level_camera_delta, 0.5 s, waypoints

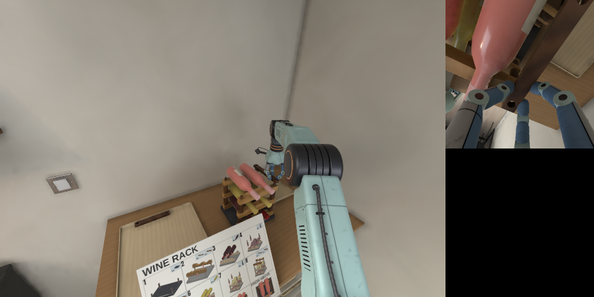R 251 481 665, 2 100 1, 89 -2 45, 25, tips 0 -17 150, 16 15 151, -16 15 150. Base. Camera 743, 0 44 90, 100 0 0

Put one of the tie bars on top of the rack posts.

R499509499502501500485t500520492i495486496m502487497 B500500500
